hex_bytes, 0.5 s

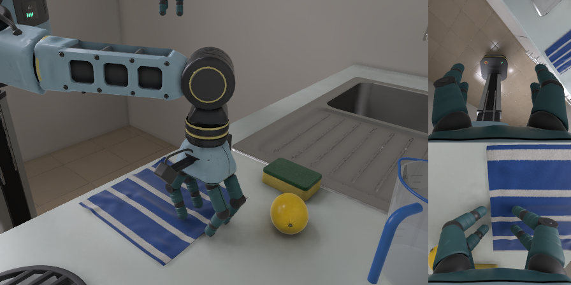R -3 339 409, -1 100 0, -78 0 63, 40, tips 19 -28 131, 19 28 131, -19 28 131, -19 -28 131. L -97 75 837, 0 100 0, 9 0 -100, 112, tips 19 66 131, 19 -66 131, -19 -66 131, -19 66 131. Camera 359, 2 46 89, 100 -4 0

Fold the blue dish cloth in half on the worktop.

7FF7FD826800800800B058008368008007C18068007C87FE80083D806800800800800800800000800800800800800800800800800800800800
